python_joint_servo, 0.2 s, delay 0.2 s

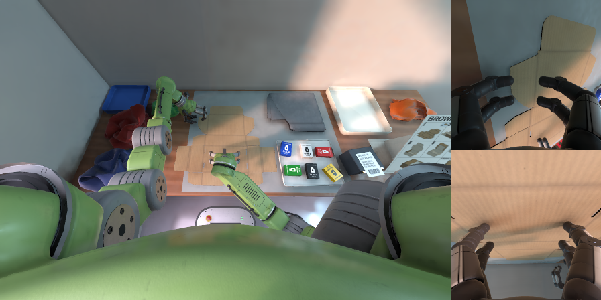R joints -47 -30 38 97 6 -98 -14, 407 3 26, 54 0 -84, 0 100 0, 122, tips 19 -68 146, 18 70 146, -18 68 147, -18 -68 147. L joints 7 32 30 23 62 -107 116, 636 143 31, 1 -47 -88, -1 -88 47, 36, tips 18 26 131, 18 -26 131, -18 -26 131, -18 26 130. Torso joints 717. Base. Head 0 64. Camera 94 0 743, 44 0 -90, 0 -100 0
right.servo_j([-0.820, -0.531, 0.658, 1.694, 0.100, -1.704, -0.251])
right.gripper.move(0.122)
right.move_thumb(0.019, -0.068, 0.146)
right.move_index(0.018, 0.070, 0.146)
right.move_middle(-0.018, 0.068, 0.147)
right.move_ring(-0.018, -0.068, 0.147)
left.servo_j([0.115, 0.555, 0.530, 0.408, 1.084, -1.870, 2.018])
left.gripper.move(0.036)
left.move_thumb(0.018, 0.026, 0.131)
left.move_index(0.018, -0.026, 0.131)
left.move_middle(-0.018, -0.026, 0.131)
left.move_ring(-0.018, 0.026, 0.130)
torso.move(0.717)
base.move(0.000, 0.000, 0.000)
head.move(0.001, 1.116)

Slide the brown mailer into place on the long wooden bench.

right.servo_j([-0.815, -0.528, 0.646, 1.686, 0.092, -1.680, -0.264])
right.gripper.move(0.107)
right.move_thumb(0.019, -0.064, 0.148)
right.move_index(0.018, 0.064, 0.148)
left.servo_j([0.229, 0.402, 0.688, 0.514, 1.269, -2.000, 1.994])
